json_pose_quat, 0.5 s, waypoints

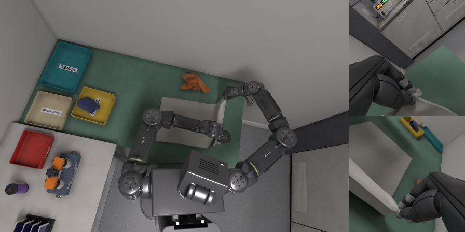R 534 -317 147, 0 -1 -100, 21 98 -1, 0, tips 12 31 106, 16 43 106, 4 42 107, -10 38 102, -23 40 92. L 278 -258 140, 0 0 -100, 15 99 0, 0, tips 8 -30 105, 17 -41 105, 1 -43 107, -11 -38 102, -23 -40 92. Base. Camera 95 131 1213, 30 -12 -95, -4 -99 11
{"right": {"position": [0.534, -0.317, 0.147], "rotation": [0.001, 0.106, 0.994, -0.004], "gripper": 0.000, "thumb": [0.012, 0.031, 0.106], "index": [0.016, 0.043, 0.106], "middle": [0.004, 0.042, 0.107], "ring": [-0.010, 0.038, 0.102], "little": [-0.023, 0.040, 0.092]}, "left": {"position": [0.278, -0.258, 0.140], "rotation": [0.002, 0.075, 0.997, -0.002], "gripper": 0.000, "thumb": [0.008, -0.030, 0.105], "index": [0.017, -0.041, 0.105], "middle": [0.001, -0.043, 0.107], "ring": [-0.011, -0.038, 0.102], "little": [-0.023, -0.040, 0.092]}, "base": [0.000, 0.000, 0.000]}

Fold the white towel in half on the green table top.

{"right": {"position": [0.549, -0.212, 0.185], "rotation": [0.012, 0.106, 0.994, -0.028], "thumb": [0.016, 0.057, 0.095], "index": [0.017, 0.029, 0.100], "middle": [0.004, 0.034, 0.102], "ring": [-0.010, 0.039, 0.102]}, "left": {"position": [0.291, -0.166, 0.171], "rotation": [-0.004, 0.085, 0.996, -0.032], "thumb": [0.015, -0.054, 0.095], "index": [0.016, -0.027, 0.098], "middle": [0.004, -0.035, 0.102], "ring": [-0.010, -0.039, 0.103]}}
